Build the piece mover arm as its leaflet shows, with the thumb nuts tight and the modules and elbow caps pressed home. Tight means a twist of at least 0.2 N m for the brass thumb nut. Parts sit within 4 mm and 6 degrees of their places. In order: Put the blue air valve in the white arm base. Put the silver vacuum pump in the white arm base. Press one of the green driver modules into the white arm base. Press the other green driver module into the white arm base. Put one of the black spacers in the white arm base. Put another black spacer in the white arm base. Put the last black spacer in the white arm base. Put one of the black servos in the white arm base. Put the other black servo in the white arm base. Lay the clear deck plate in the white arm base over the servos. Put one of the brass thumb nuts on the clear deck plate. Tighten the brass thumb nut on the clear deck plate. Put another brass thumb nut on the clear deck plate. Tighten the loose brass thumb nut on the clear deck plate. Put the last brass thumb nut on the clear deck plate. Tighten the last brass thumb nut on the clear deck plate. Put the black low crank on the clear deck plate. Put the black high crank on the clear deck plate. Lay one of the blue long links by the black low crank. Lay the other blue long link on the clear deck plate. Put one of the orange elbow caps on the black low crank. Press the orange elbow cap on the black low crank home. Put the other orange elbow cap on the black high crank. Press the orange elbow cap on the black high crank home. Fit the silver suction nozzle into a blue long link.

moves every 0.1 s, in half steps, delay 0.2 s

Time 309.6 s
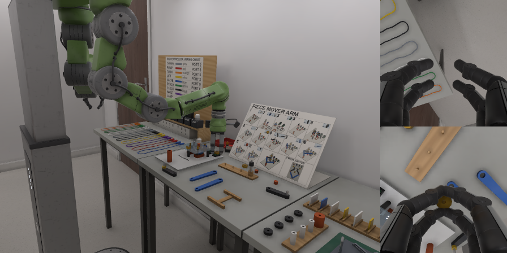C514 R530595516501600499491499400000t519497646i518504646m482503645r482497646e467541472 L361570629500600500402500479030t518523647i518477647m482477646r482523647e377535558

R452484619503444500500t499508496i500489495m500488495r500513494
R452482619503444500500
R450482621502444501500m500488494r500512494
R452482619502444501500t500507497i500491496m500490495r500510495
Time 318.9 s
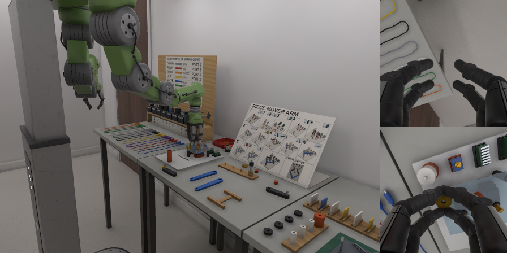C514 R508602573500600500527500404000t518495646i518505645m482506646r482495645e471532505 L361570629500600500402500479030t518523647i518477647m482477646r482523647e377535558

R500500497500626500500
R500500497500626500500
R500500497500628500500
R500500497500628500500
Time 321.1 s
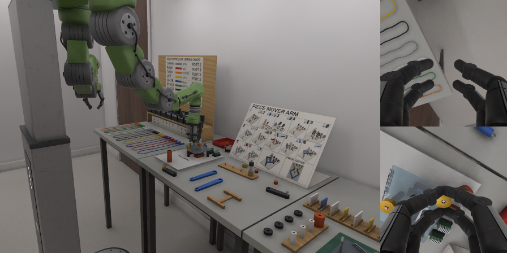C514 R508602573500600500540500592000t519495646i518505646m482506646r482495646e471538505 L361570629500600500402500479030t518523647i518477647m482477646r482523647e377535558

R500486497500492500500t500513493i500481490m500480490r500518490
R501486498501450498500t500512495i500483492m500482492r500516492
R500492497500406500500
R498498496500380500500t500513493i500481490m500480489r500518490
R498498499500376500500t500515492i500478488m500477487r500521488
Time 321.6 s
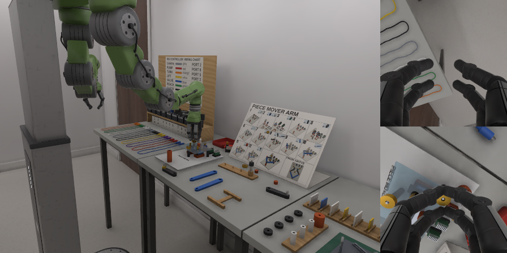C514 R508600573500600500527500596000t519495646i518505646m482506646r482495646e470538505 L361570629500600500402500479030t518523647i518477647m482477646r482523647e377535558

R500500497500374500500t500517491i500475486m500475486r500523487
R500498497500376500500
R500498497500376500500t500516491
R500498497500376500500i500476486m500476486
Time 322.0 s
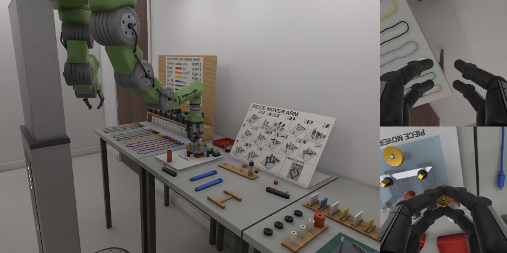C514 R508600573500600500445500583000t518495646i518506646m482505646r482495646e470537505 L361570629500600500402500479030t518523647i518477647m482477646r482523647e377535558

R500498497500374500500t500509495i500485492m500485492r500514493
R500498497500374500500t500502499i500496498m500496498r500504498
R500498497500374500500t500501498i500497498m500497498r500502498
R500500497500376500500t500501498m500497498r500502498
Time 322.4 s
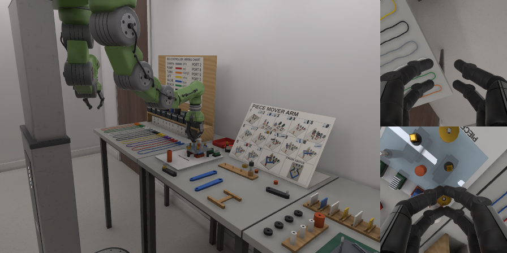C514 R508600573500600500400500510000t518495646i518505646m482505646r482495646e471536505 L361570629500600500402500479030t518523647i518477647m482477646r482523647e377535558

R498498499501376498500i500497498
R500498497501374498500t500502499
R500498497500374500500
R500498497500374500500i500497499
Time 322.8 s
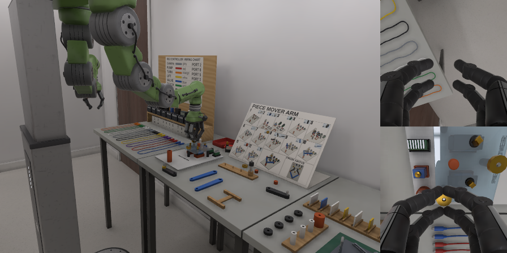C514 R508600573500600500430500429000t518493646i518506646m482506646r482493646e471534505 L361570629500600500402500479030t518523647i518477647m482477646r482523647e377535558

R500498497500376500500
R500500497500376500500
R500498497500376500500
R500498497500376500500
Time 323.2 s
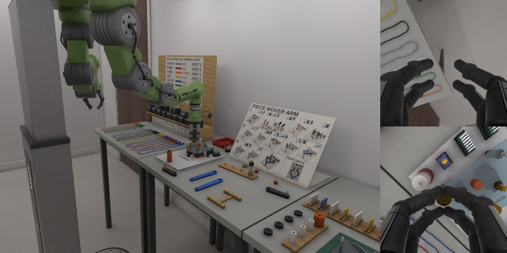C514 R508600573500600500512500401000t518493646i518506646m482506646r482493646e471533505 L361570629500600500402500479030t518523647i518477647m482477646r482523647e377535558

R500498497500374500500
R500500497500382500500
R500506497500424500500
R500512497500478500500
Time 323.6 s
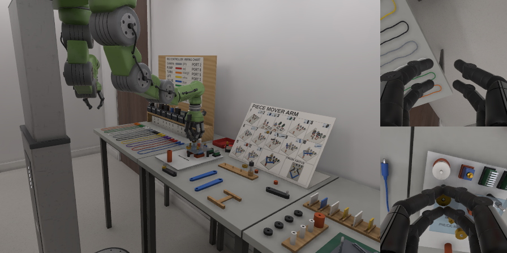C514 R508600573500600500584500446000t518493646i518506646m482506646r482493646e471531506 L361570629500600500402500479030t518523647i518477647m482477646r482523647e377535558

R500510497502544501500
R500504497502596501500t500505498i500493497m500493497r500507497
R500502497500622500500t500511495i500485493m500484492r500515493
R500500497500628500500t500517491i500477487m500476486r500523487
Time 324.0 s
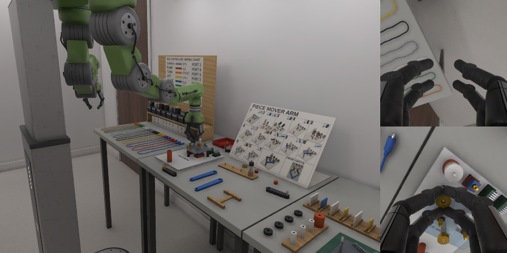C514 R508601573500600500594500465000t518493646i518506646m482507646r482494645e471531506 L361570629500600500402500479030t518523647i518477647m482477646r482523647e377535558

R498500499501628498500i500477487
R500498497501626498500t500517492m500476487r500522488
R500498497500626500500
R501498498500626500500
